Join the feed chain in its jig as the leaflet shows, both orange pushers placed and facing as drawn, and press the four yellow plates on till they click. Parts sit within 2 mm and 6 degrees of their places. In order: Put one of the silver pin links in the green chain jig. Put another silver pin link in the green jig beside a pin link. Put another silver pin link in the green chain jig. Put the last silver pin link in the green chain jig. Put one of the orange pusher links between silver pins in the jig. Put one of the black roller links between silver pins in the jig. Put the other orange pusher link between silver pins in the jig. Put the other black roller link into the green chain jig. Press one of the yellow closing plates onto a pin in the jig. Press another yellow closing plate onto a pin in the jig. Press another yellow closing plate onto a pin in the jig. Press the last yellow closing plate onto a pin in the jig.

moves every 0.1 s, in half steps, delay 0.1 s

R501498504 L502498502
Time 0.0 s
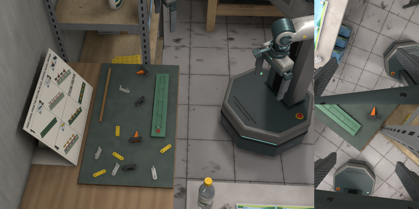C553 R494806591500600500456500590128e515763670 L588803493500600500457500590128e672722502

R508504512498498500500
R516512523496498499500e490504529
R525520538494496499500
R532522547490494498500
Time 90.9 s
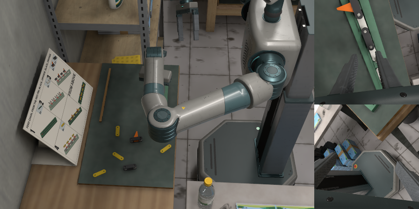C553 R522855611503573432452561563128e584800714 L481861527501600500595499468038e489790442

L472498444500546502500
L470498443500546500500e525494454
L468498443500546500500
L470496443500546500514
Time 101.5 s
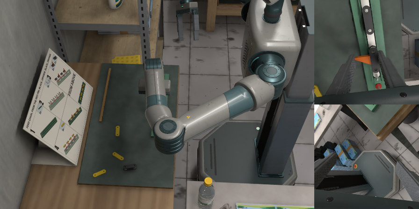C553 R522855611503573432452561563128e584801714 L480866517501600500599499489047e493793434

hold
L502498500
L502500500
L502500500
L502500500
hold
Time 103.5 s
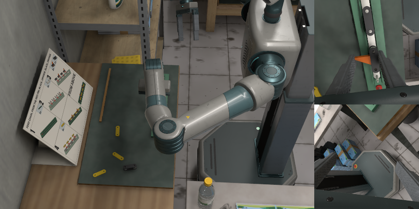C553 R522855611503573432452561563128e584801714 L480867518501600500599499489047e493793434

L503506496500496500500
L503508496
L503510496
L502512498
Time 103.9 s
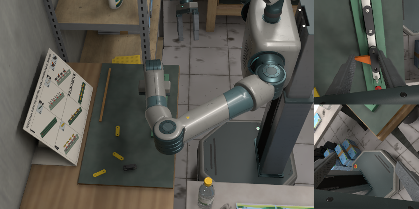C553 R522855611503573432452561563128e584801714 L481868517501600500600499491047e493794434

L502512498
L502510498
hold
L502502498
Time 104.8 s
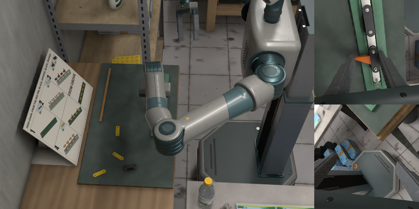C553 R522855611503573432452561563128e584801714 L481871517501600500600499491062e493796434

hold
hold
hold
Re496494499 L502492498
L502484498
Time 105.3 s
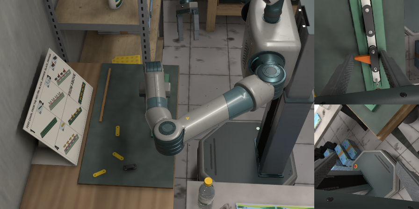C553 R522855611503573432452561563128e584801714 L481871517501600500600499491058e493795434

L502472498
L501462494
L492452478502506502500
L483450460502514502500
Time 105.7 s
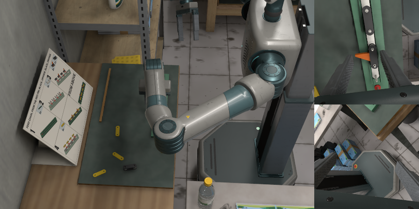C553 R522855611503573432453561563128e584800714 L481866517501600500600499491058e493793434

L477464441500528500500
L473480430500538500493
L470492423500544500500
L469498421500548500500
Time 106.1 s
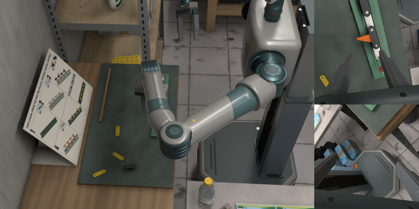C553 R522855611503573432452561563128e584800714 L476860507500600500597500474051e498789427

L469498419500548500500
L471500419500548500492e539496455
L473500419500548500500e539494457
L470500421500548502500
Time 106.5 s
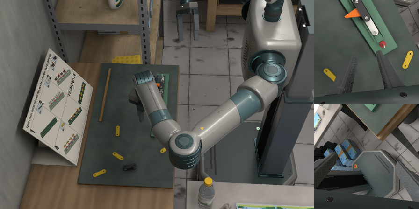C553 R522854611503573432452561563128e584799714 L471860494501600500585500448043e505789417

L470500421500548502500
L471498419500548502492
L471496419498548500500
L471496419498548500500
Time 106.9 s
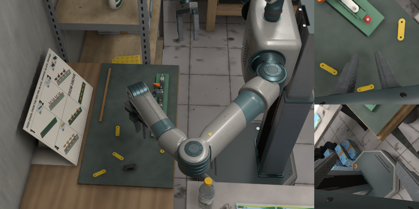C553 R522855611503573432452561563128e584799714 L465860480500600500567500425035e512789410

L469498421500548502500
L469498421500548502500
L469500419500548502500
L468500414500548500500e522496480
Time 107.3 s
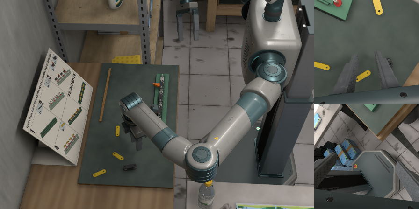C553 R522855611503573432452561563128e584799714 L460860467500600500542500409035e518789405

L467502416500546500500
L468506424500540502500
L478518445500528502500
L488530467
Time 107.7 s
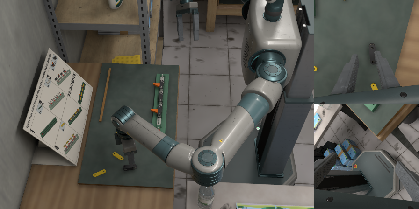C553 R522855611503573432452561563128e584799714 L454861453500600500517500402035e522789402

L496530487
L499522496
hold
L502504500
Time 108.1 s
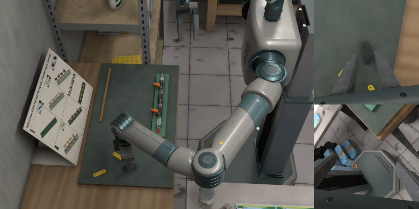C553 R522855611503573432452561563128e584799714 L453866450500600500514500401035e523791401

L502500500
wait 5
L502498502
hold
hold
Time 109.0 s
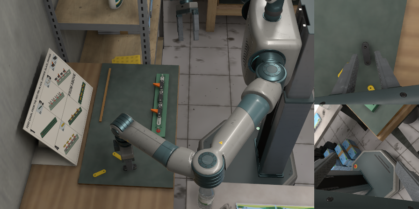C553 R522855611503573432452561563128e584799714 L453866450500600500514500401035e523791401

hold
L502502500
L502508500
L502518498
L502526498
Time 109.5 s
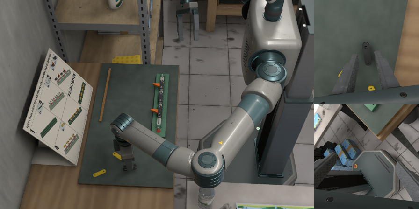C553 R522854611503573432452561563128e584799714 L453867450500600500514500401035e522792401

L500530498
L500530500
L500524500
L500516500
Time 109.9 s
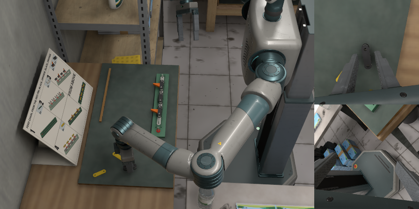C553 R522855611503573432452561563128e584799714 L452872450500600500514500401035e522794402

L502508500
hold
L502500500
hold
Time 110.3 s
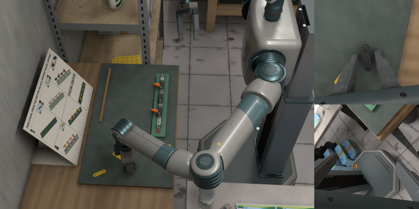C553 R522854611503573432452561563128e584799714 L452874450500600500514500401035e522795402

hold
L502498500500500500492
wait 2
L502498498500500500492
hold
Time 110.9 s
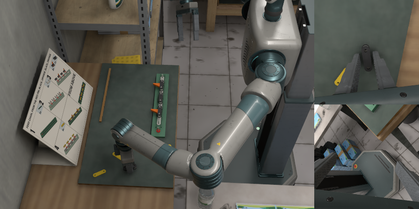C553 R522855611503573432452561563128e584799714 L452874450500600500514500401019e522795402

L502498498500500500492
hold
L502498500500500500494
hold
L502498500500500500494
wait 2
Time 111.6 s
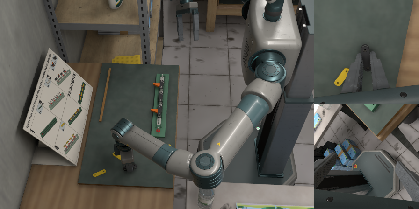C553 R522855611503573432452561563128e584799714 L452874450500600500514500401015e522795402

L502494500
L502488500
L502478500
L502466498
L502452498500492500500e498476500
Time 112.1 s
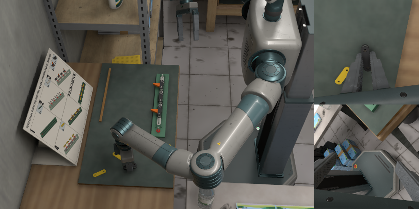C553 R522855611503573432452561563128e584799714 L452872450500600500514500401015e522794402

L504440501500482500500
L509436508500470500500
L515442515500460500500
L523456529498454500500
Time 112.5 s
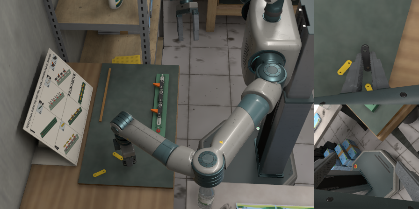C553 R522854611503573432452561563128e584800714 L453863451500600500525500403015e522790401

L530474543500452500500
L535486552500454500500
L538494554500454500500
L538496556500454498500
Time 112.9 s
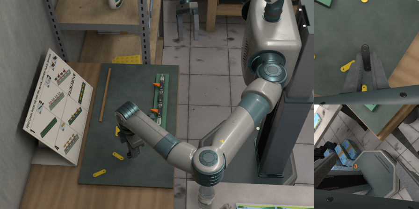C553 R522855611503573432452561563128e584799714 L458859458500600500551500414015e522788401

L537498560500452498500
L537498560500452498500
L540500559500452500500e483494513
L538500556502452500500
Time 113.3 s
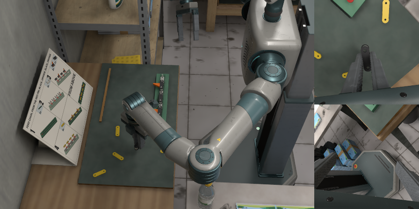C553 R522855611503573432452561563128e584800714 L464858468500600499574499432015e520789403

L536498556502452500500
L534498554500454500500
L535500552500454500500
L537500552500454500500
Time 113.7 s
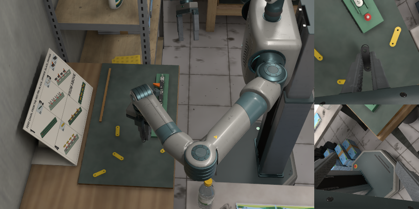C553 R522855611503573432452561563128e584799714 L470859478500600499590500456015e517788406

L537500552502452498500
L537498552502454498500
L536498554500458498500
L536498556500470500500
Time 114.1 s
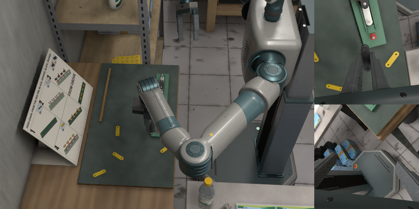C553 R522855611503573432452561563128e584799714 L476859487500600500598500482015e513788409

L532500555e467496534
L528508546
L522516533
L513518517
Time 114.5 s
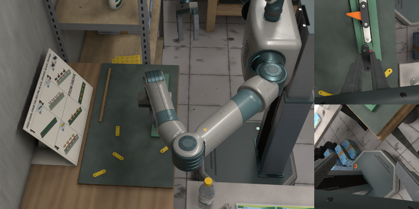C553 R522855611503573432452561563128e584799714 L481860496500600500600500492015e508788415

L507516505
L504512499
L504510499
L502508498
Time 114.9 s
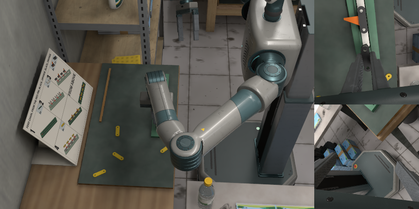C553 R522855611503573432452561563128e584799714 L482863497500600500600500492015e506790416

L502506500
hold
hold
hold
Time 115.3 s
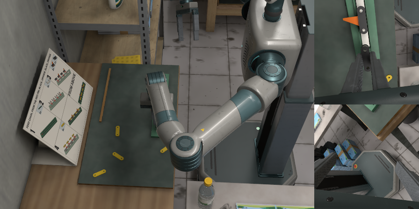C553 R522855611503573432452561563128e584799714 L482864497500600500600500492015e506791416

L503500496
L505500495
hold
L504502499
L504504501
L502506500
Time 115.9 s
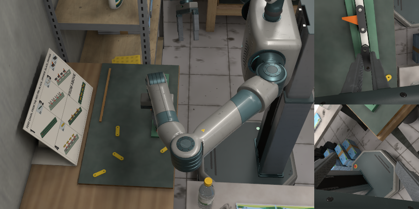C553 R522855611503573432452561563128e584799714 L483864497500600500600500492015e507791416

L502506498
L500506498
hold
hold
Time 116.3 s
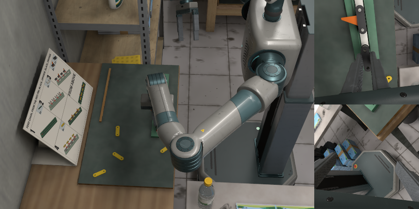C553 R522855611503573432452561563128e584799714 L483866497500600500600500492015e507792416

hold
L502500498
L504502499
hold
L502502498
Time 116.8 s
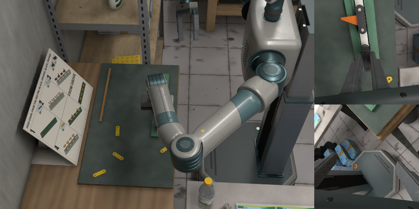C553 R522855611503573432452561563128e584799714 L483866497500600500600500492015e507792416

L502502498
hold
hold
L502500498
hold
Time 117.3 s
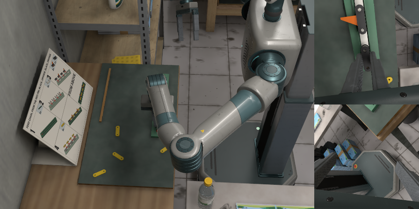C553 R522855611503573432452561563128e584799714 L483867497500600500600500492015e507792416

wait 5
L502502498
L504506499
L504508499
L505510497
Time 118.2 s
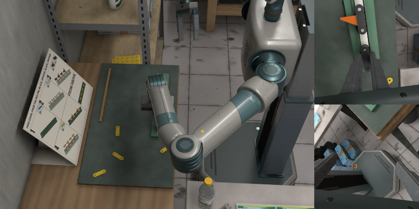C553 R522855611503573432452561563128e584799714 L483868497500600500600500492015e507793416

L505510497
L505512497
L505510497
L505508497
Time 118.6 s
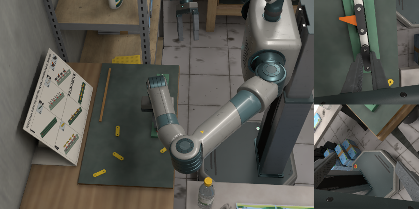C553 R522855611503573432452561563128e584799714 L483869497500600500600500492015e507794416

L505506497
hold
hold
hold
L505500497500500500517
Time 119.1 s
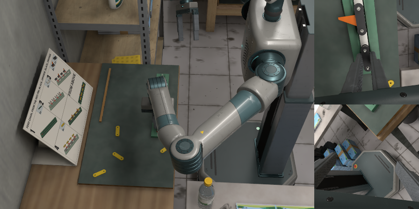C553 R522855611503573432452561563128e584799714 L483870497500600500600500492015e507794416

hold
hold
hold
hold
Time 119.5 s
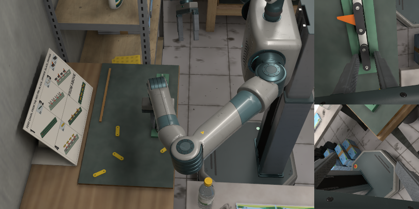C553 R522854611503573432452561563128e584799714 L483871497500600500600500492032e507794415

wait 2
L502494498
L502488500
L500478500
L502468498500502500500
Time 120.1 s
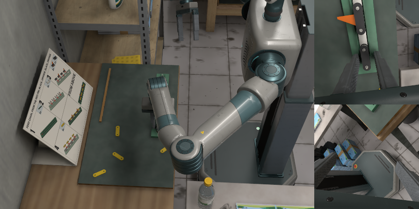C553 R522855611503573432452561563128e584799714 L483870497500600500600500492032e507794415

L504458489500514500500
L508454479500526500500
L511466463500538500500
L515482452500542500500
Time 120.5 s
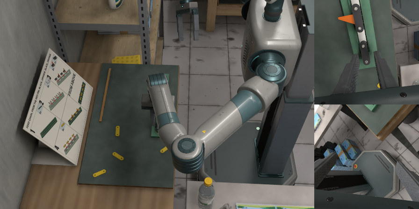C553 R522855611503573432452561563128e584799714 L484863495500600500598500482032e509790413

L517492442500544500500e543490457
L518494438500546500500
L516494438500546500500
L516496440498546500500
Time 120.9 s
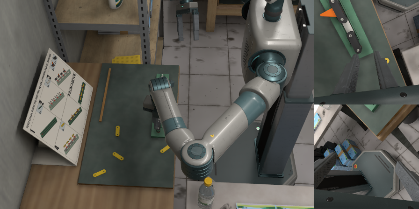C553 R522854611503573432452561563128e584799714 L486861487500600500592500460032e516789407

L516498440498544500500
L517504444498544500500
L515520452500544500500
L513538464500544500500
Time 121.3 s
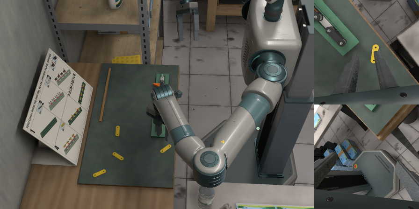C553 R522855611503573432452561563128e584799714 L488861477500600500578500437032e525789400

L508546479500532500500
L503542493500520500500
L502530500
L502518500500504500500
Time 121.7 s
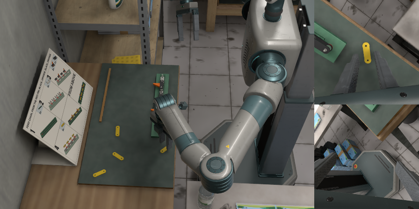C553 R522854611503573432452561563128e584799714 L490868472500600500563500422032e529792397

L504508501
hold
hold
hold
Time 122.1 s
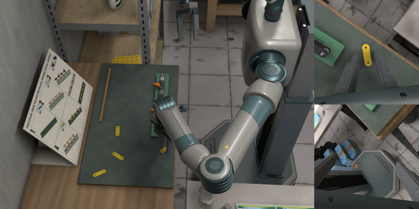C553 R522855611503573432452561563128e584799714 L490871472500600500561500421032e529793397

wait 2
L500506498
L501512496
L501518496
L501516496
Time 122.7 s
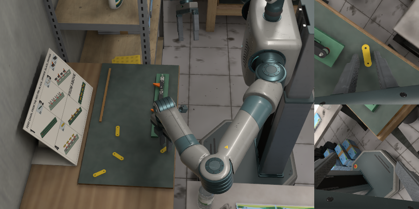C553 R522855611503573432452561563128e584799714 L490872472500600500561500421032e529794397

L500514498
L502512500
L502508500
L502506498
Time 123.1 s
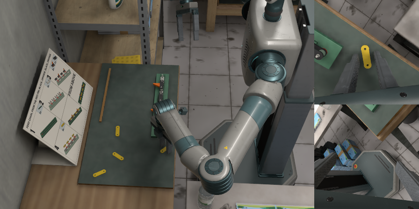C553 R522855611503573432452561563128e584799714 L490875472500600500561500421032e529795397

hold
L502502498
hold
hold
L502500498500500500468
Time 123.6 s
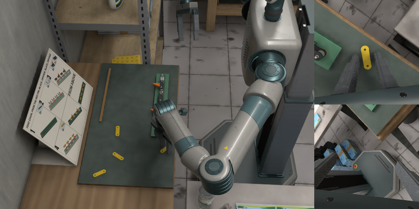C553 R522854611503573432452561563128e584799714 L490875472500600500561500421032e529795397

hold
hold
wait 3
L502496498
L502488498
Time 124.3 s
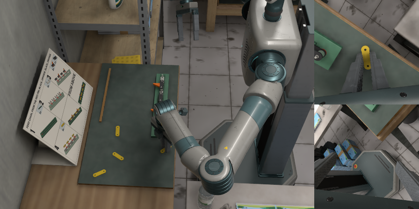C553 R522855611503573432452561563128e584799714 L490875472500600500561500421015e529795397

L502474500
L502458500500496500500e498478500
L502442502500482500500
L499432504500468500500
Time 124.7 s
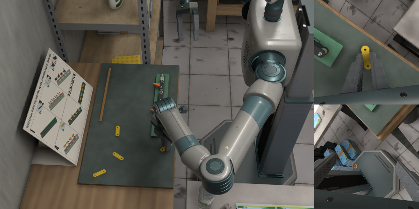C553 R522855611503573432452561563128e584800714 L490870472500600500564500423015e529792397

L496434520500458500500
L493446537500454500500
L489466557500452500500
L486482571500452500500
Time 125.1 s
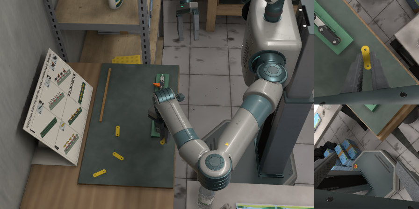C553 R522854611503573432452561563128e584800714 L489860476500600500579500439015e527789398

L487494579500452498500
L488498581500454500500e427496561
L488500581500454500500e428494566
L489502577502454500500
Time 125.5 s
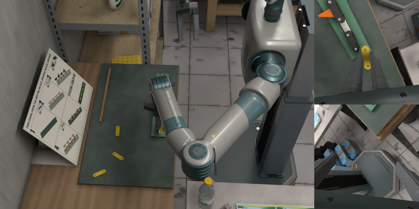C553 R522855611503573432452561563128e583800714 L486859489501600499593499464015e515788407

L489504575502458500500
L490508571502466500500
L490512561500478500500
L493516546
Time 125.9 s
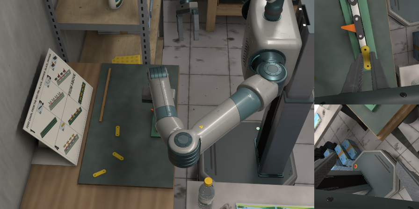C553 R522855611503573432452561563128e584799714 L484860502501600500599499487015e504788418

L497518526
L500514508
L502510500
L503508496
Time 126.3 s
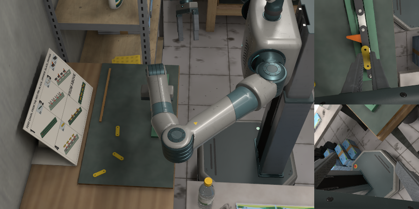C553 R522855611503573432452561563128e584799714 L483863507501600500600499490015e500790424

L504506499
L504504499
L502502498
L502502498
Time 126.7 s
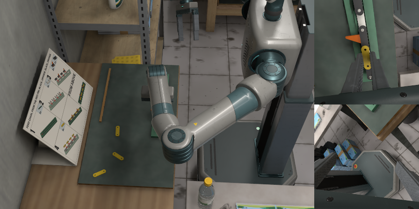C553 R522855611503573432452561563128e584799714 L484864507501600500600499490015e500791424

hold
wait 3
L502500500
hold
L502502500
